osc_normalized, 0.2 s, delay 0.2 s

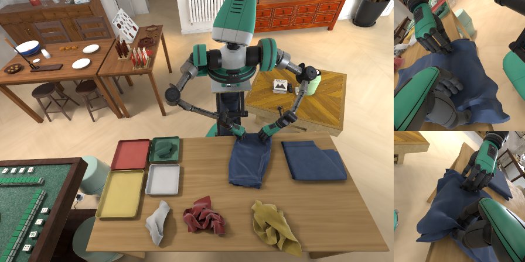R 359 27 29, 1 5 -100, 18 98 5, 3, tips 14 43 123, 20 61 125, 4 61 126, -13 54 121, -28 56 109. L 360 207 18, 1 -3 -100, -14 99 -4, 42, tips 15 -18 125, 21 -75 125, 4 -75 125, -12 -76 122, -27 -78 109. Base. Camera 1131 -152 1108, -61 -8 -79, -1 100 -9

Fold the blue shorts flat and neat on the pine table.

[0.000, 0.000, 0.000, 0.000, 0.000, 0.000, 1.00, 0.000, 0.000, 0.000, 0.000, 0.000, 0.000, 0.000, 0.000, 0.000, 0.000, 0.000, 0.000, 0.000, 0.000, 0.000, 0.000, 0.000, 0.000, 0.000, 0.000, 0.000, 0.23, -0.003, -0.024, -0.001, 0.003, 0.026, 0.001, 0.000, 0.023, -0.002, 0.002, 0.023, -0.003, 0.001, 0.013, -0.002, 0.000, 0.000, 0.000]
